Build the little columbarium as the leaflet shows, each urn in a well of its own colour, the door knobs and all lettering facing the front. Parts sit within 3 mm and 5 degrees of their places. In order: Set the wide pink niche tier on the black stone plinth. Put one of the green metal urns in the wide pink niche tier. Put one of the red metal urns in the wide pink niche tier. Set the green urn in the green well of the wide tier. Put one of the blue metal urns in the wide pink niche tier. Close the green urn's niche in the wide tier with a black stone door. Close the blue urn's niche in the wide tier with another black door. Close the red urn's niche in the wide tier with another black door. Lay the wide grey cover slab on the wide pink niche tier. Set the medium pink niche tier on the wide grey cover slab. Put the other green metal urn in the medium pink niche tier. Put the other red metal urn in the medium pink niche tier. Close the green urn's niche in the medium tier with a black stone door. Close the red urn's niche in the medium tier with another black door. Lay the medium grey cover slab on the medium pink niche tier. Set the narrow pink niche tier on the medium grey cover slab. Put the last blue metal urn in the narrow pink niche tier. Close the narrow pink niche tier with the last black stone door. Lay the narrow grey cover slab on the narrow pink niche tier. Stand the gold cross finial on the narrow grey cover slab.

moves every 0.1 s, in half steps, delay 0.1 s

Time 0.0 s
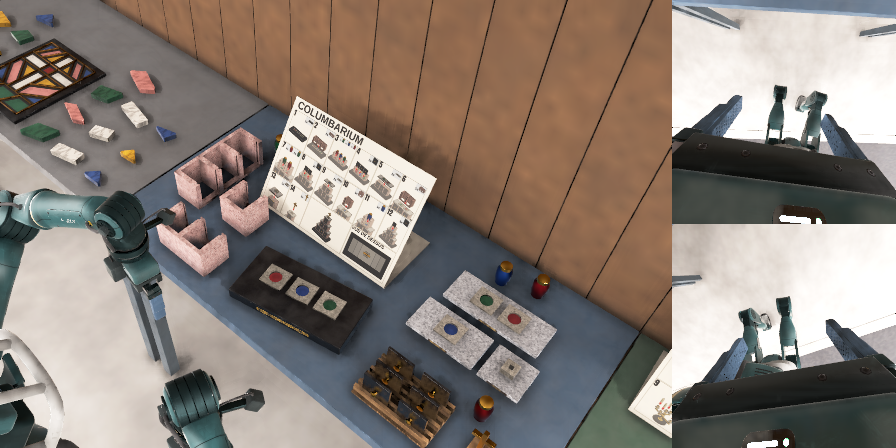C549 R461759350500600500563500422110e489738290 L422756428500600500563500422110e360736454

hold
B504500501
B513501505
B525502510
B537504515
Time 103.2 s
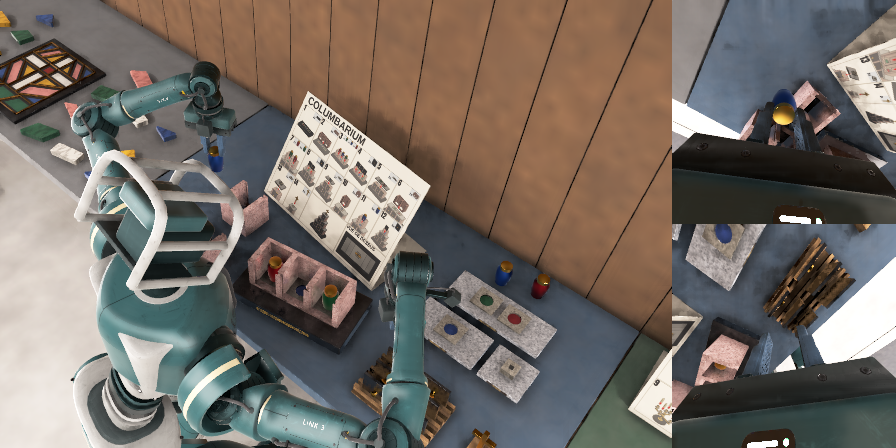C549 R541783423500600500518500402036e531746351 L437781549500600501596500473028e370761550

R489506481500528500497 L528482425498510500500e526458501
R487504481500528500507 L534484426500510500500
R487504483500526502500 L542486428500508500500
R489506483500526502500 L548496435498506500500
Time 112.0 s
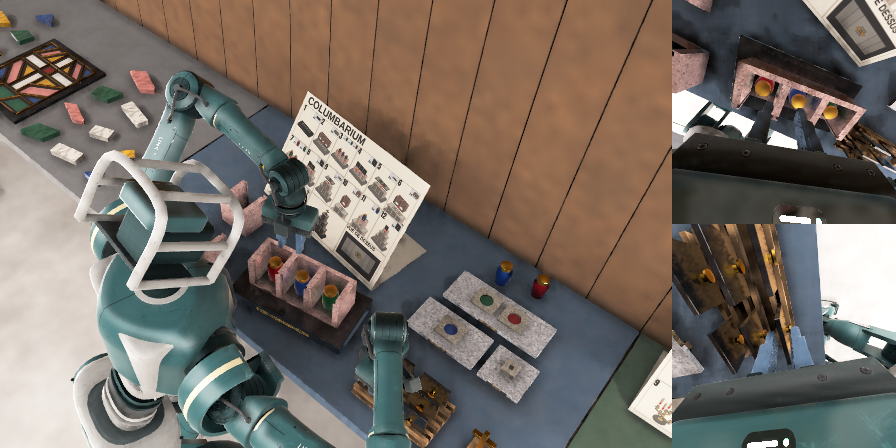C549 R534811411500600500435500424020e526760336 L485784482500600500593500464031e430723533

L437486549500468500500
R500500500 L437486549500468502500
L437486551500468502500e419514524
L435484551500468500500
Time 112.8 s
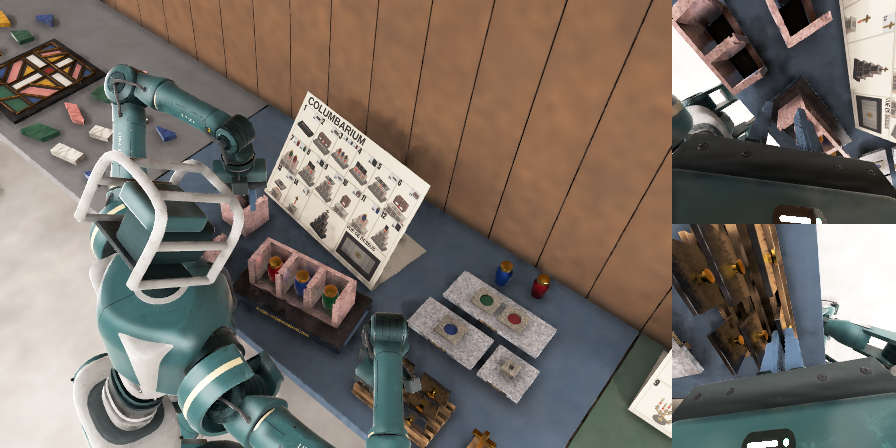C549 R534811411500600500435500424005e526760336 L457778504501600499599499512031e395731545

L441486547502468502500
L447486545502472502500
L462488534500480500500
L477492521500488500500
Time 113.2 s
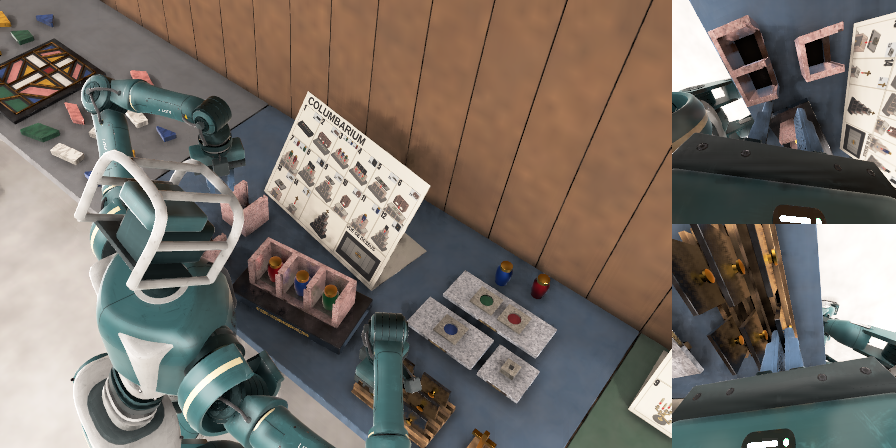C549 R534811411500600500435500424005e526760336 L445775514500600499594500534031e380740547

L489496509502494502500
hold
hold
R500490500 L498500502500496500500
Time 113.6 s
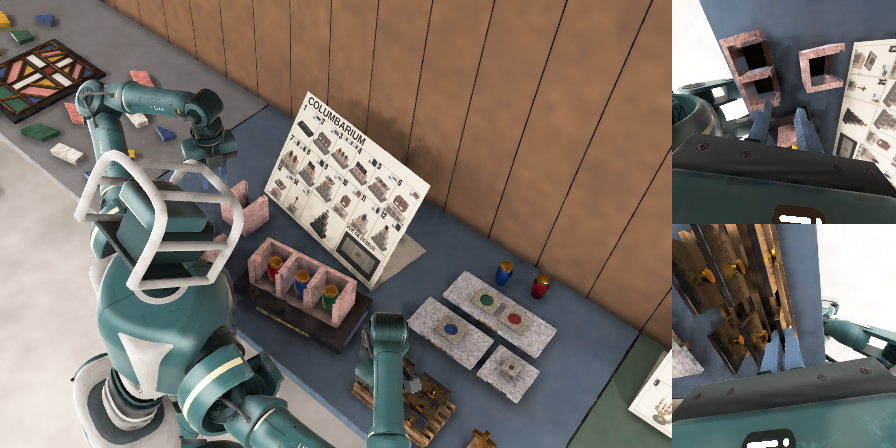C549 R534811411500600500435500424005e526760336 L442774516500600500592500540031e377743547

R500478500 L496498502500490500500
R500456500 L492498502500480500500
R500440498 L488500503500472500500
R498432498 L484500503500468500500
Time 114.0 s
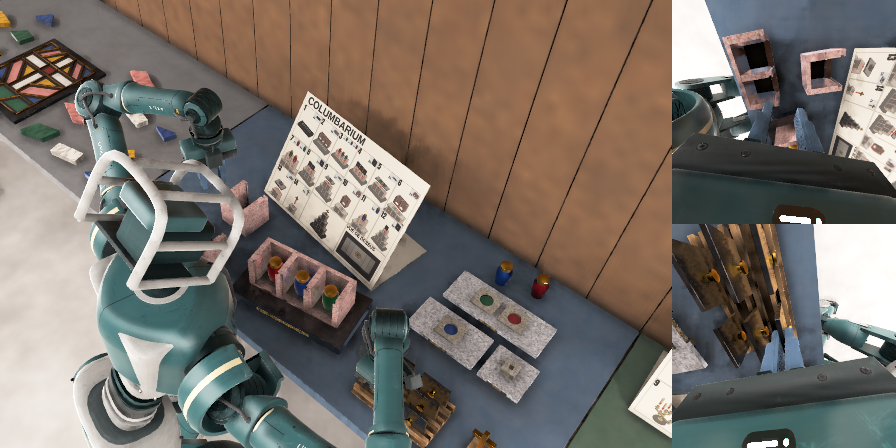C549 R534806411500600500435500424005e526759337 L441773517500600500588500547031e377743547

R498428500e498472508 L484500501500466500500
R498428502 L486500501500466500500
R496428504 L486500503500466500500e494518504
R485432513 L486500505500466500500
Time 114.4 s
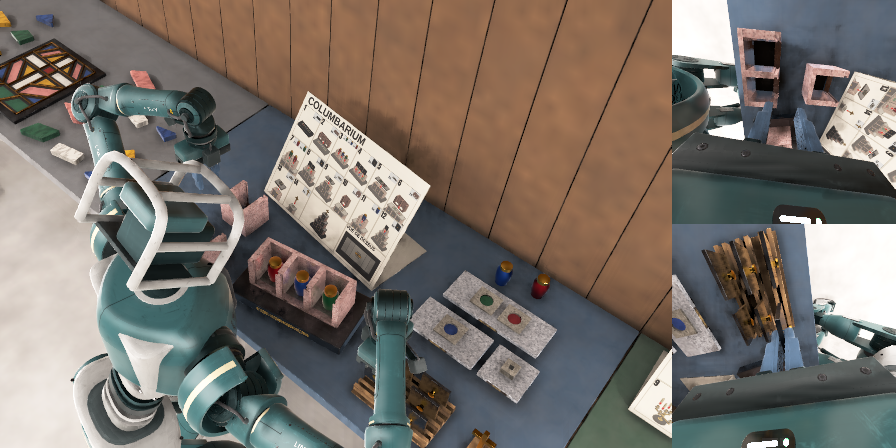C549 R533791411500600500435500424005e525753338 L437773517500600500574500568031e374746547

R477438525500498500500 L486500505500466500500
R468454536500496500500e504454532 L484500503500466500500
R459472546 L484500501500466500500
R453488550500496500500 L486500501500466500500e496514504
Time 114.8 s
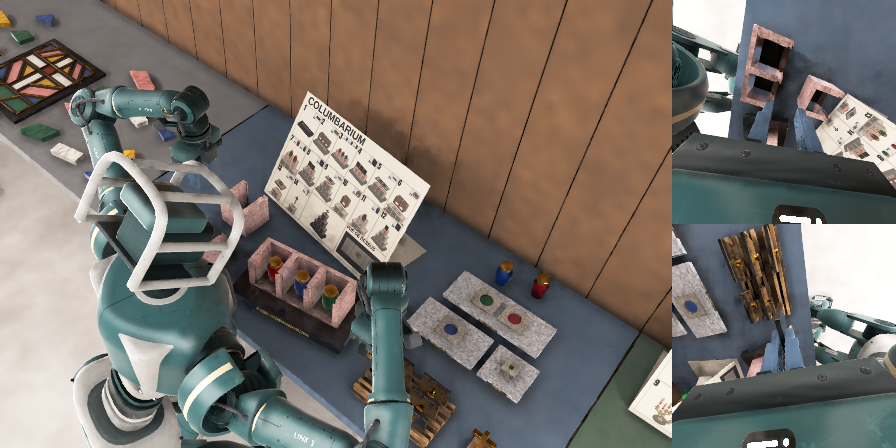C549 R529778416500600500436500423005e526745344 L434773518500600500553500585031e372749547

R449496551 L486500503500466500500
R449500553502496502500 L486500503500466500500
R447500555502496502500 L484500503500466500500
R451500553500496500500e499462554 L484502503500466500500
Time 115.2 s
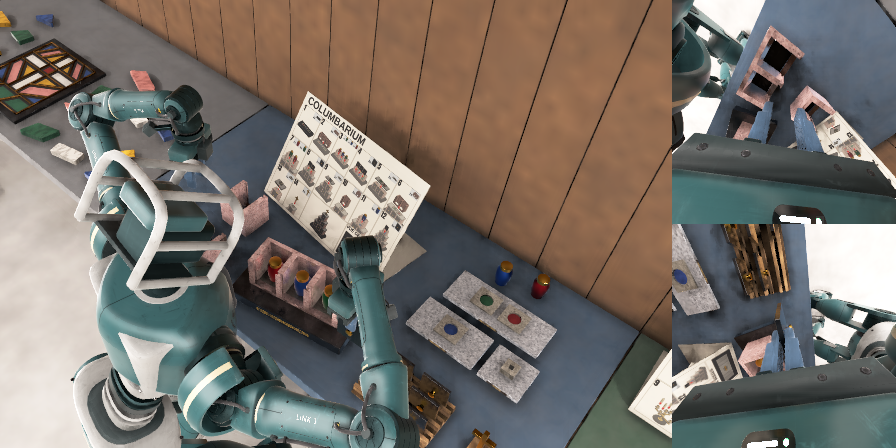C549 R518776427500600500438500421005e528736354 L431773518501600500529500596031e370752548

R451502555500496500500 L486502503500466500500
R451500553502496500500 L486500503500466502500e482500491
R451500551502496500500 L486498501500468502500
R451500551500496500500e491468560 L490498501500472500500e484498491
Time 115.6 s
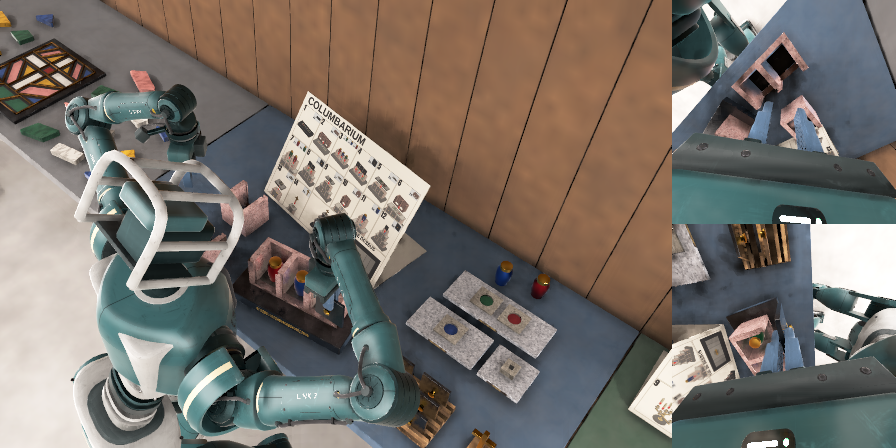C549 R507776439500600500441500419005e527728367 L427774519500600500504500600031e367754547

R457500548500496502500 L496502502
R474500529 L500500500500496500500
R491500510
hold
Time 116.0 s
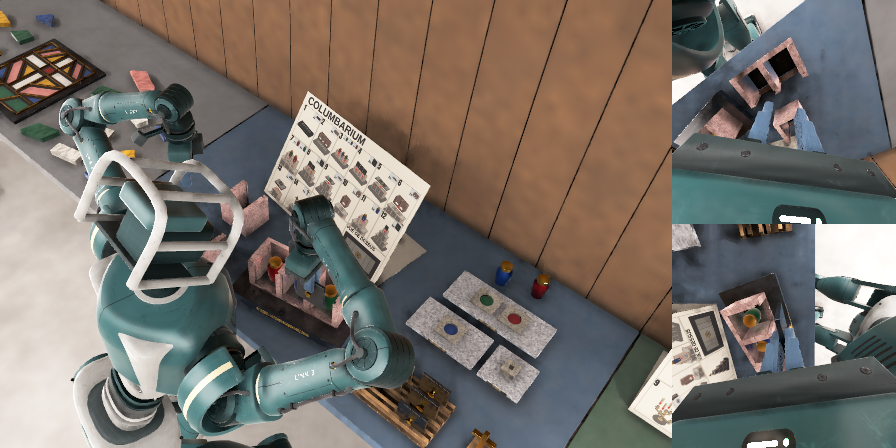C549 R498776448500600500443500418005e526723378 L426773519500600500491500600031e365754546

hold
R506502504500498500500
R511504513500496498500
R519506525500494498500
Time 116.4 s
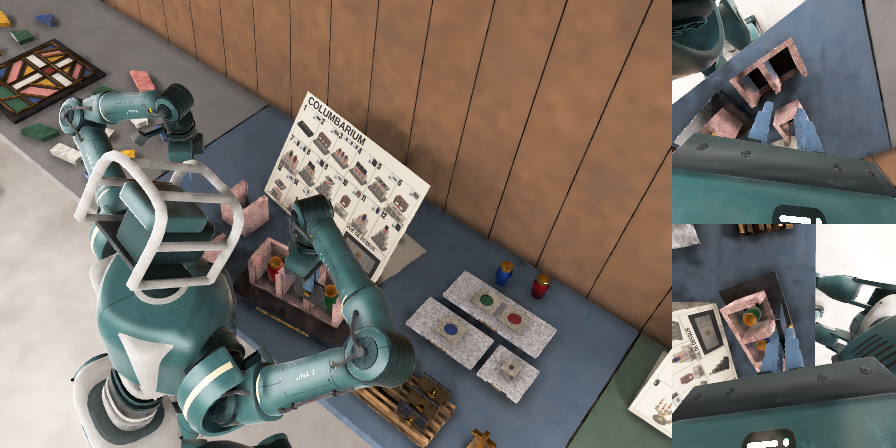C549 R498777449500600500443500418005e526723379 L426773519500600500491500600031e366754546

R522510533500492500500
R524516533500492500500e507506526
R523520527500492498500
R511518517
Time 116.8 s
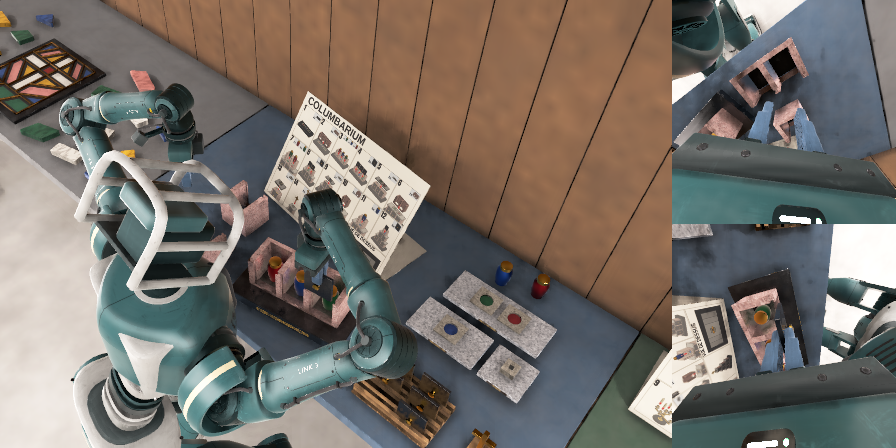C549 R503779455500600500448500415005e527725384 L426773519500600500491500600031e366754546

R504514506502498500500
R500506500
hold
hold
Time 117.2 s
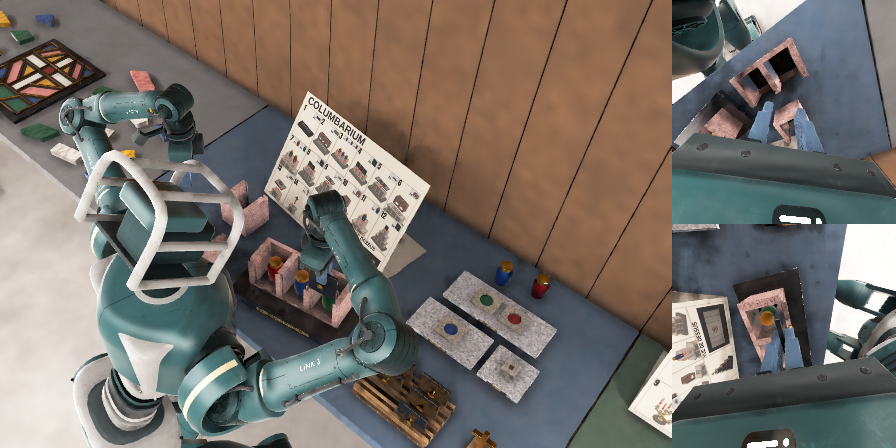C549 R505782457500600500450501413005e528726386 L426773519500600500491500600031e365754546

R500500500
hold
R500500498498500500500
R498500498498502502500
hold
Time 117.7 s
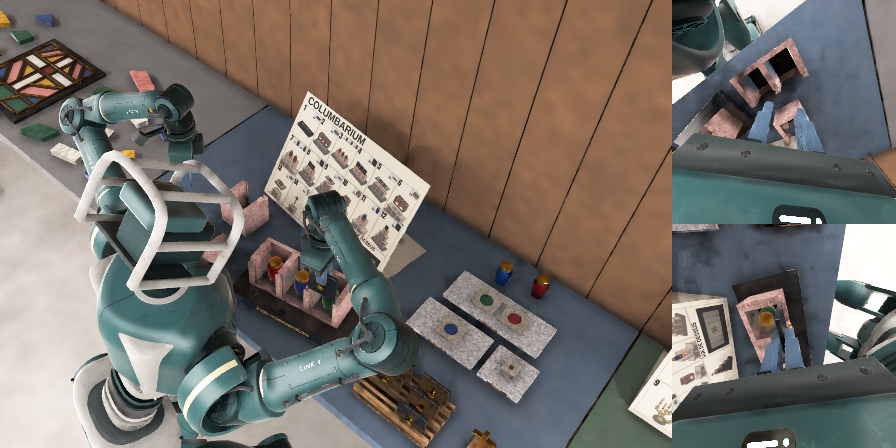C549 R505782457500600500450500414005e528726386 L426773519500600500491500600031e365754546

R500502500
hold
R500502498
R500504498
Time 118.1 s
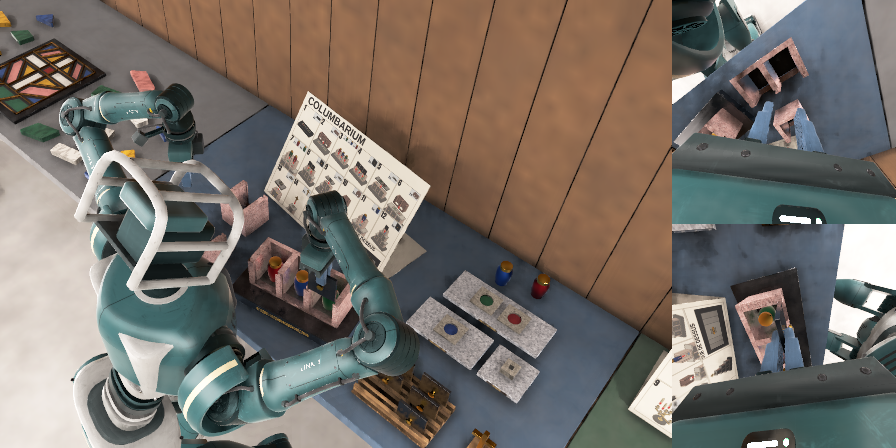C549 R504783457500600500449499414005e529726386 L426773519500600500491500600031e365754546

R500504500
R500504500
R500504500
hold
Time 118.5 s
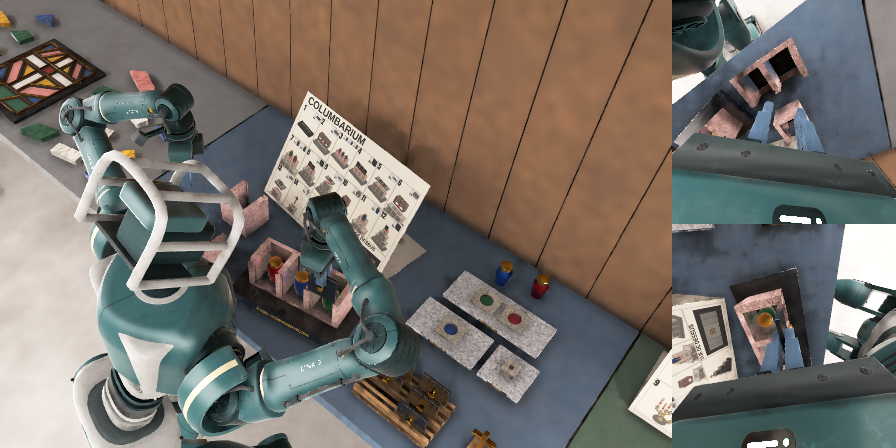C549 R504784457500600500449500414005e529726386 L426773519500600500491500600031e365754546

R500502502
R500504502
R500506500
R500508500
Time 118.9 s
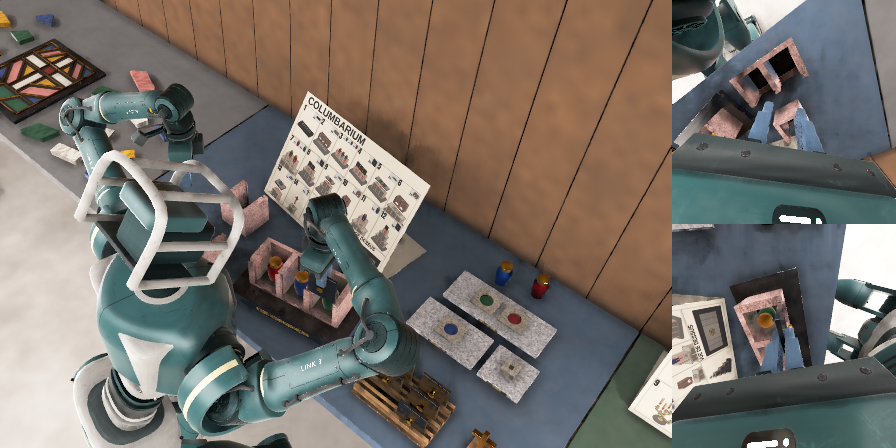C549 R505784457500600500449500414005e529727386 L426773519500600500491500600031e365754546

R500512500
R500512500
R500512500
R500512498
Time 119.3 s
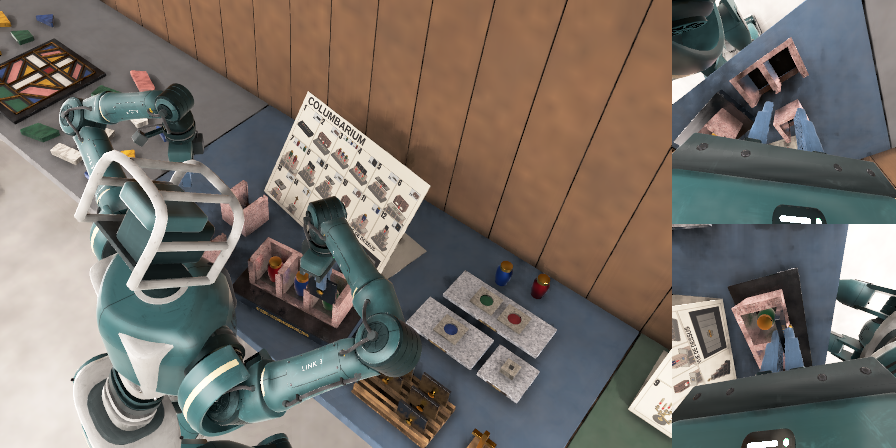C549 R505787457500600500449500414005e530728386 L426773519500600500491500600031e365754546

R500510498
R500510500
R500510500
R500512500
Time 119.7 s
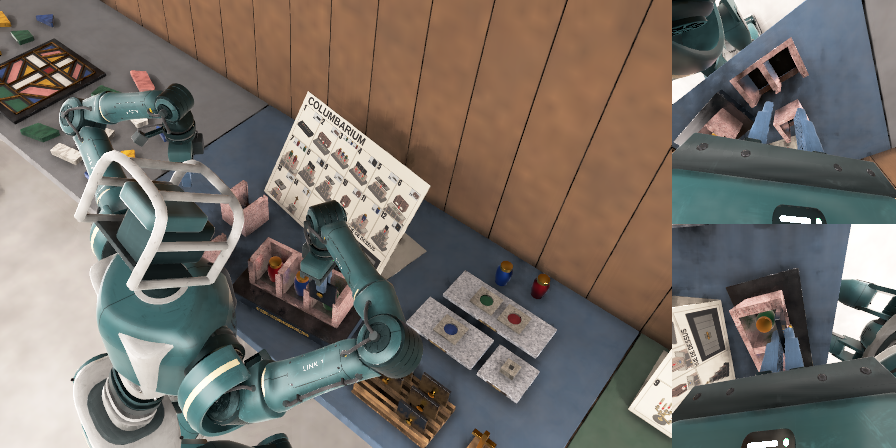C549 R505790457500600500449500414005e530729387 L426773519500600500491500600031e365754546

R498510500
R498510500
R500510500e498496502
R500512500
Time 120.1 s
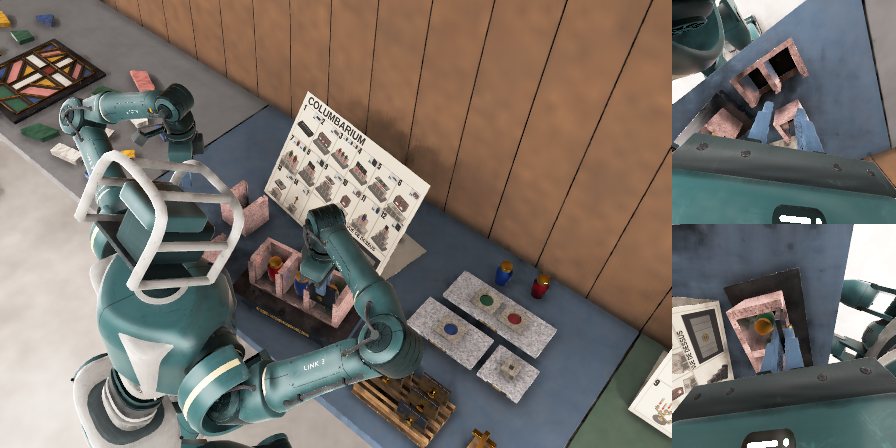C549 R504792457500600500449500414005e531729387 L426773519500600500491500600031e365754546

R498510500
R498510498
R498510498
R500512498
